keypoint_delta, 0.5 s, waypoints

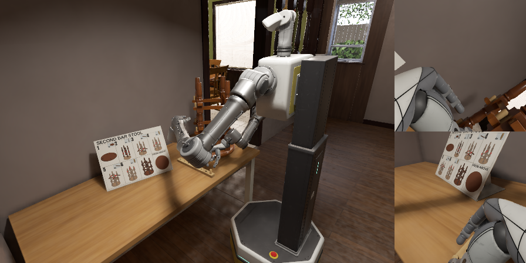R 53 737 1214, -21 82 -53, -94 -1 35, 13, tips 15 30 134, 16 72 135, 7 47 80, -11 43 71. L -91 479 1371, 65 0 76, 76 0 -65, 14, tips 15 -30 134, 16 -72 136, 7 -47 80, -11 -44 71. Base. Camera 1411, -2 39 92, 100 4 0

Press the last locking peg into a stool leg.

R498534496495499502504499498t500499500i500500500m500500500r500500499 L500500500497500503504500497t500500500i500500500m500500499r500500500 B500500500
